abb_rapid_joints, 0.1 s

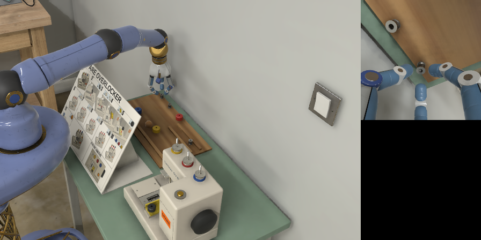R joints 4 79 34 43 -39 60 -83, 716 86 48, 10 1 -100, -25 97 -1, 27, tips 0 -21 147, 19 11 146, -19 11 146. Torso joints 572. Base. Camera -288 -1024 1037, 57 56 -61, 72 -69 4
MoveAbsJ [4.2,79.2,34.3,42.7,-38.9,60.3,-83.2], vmax, fine, tool0;
g_MoveTo 26.9;
Set_thumb [0.0,-21.5,146.7];
Set_index [18.6,10.7,146.4];
Set_middle [-18.6,10.6,146.3];
Set_torso [572.0];
Set_base [0.0,0.0,0.0];

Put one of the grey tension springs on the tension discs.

MoveAbsJ [4.4,78.9,34.2,43.2,-39.0,59.9,-83.0], vmax, fine, tool0;
g_MoveTo 27.2;
Set_index [18.1,10.4,146.1];
Set_middle [-18.7,10.8,146.8];
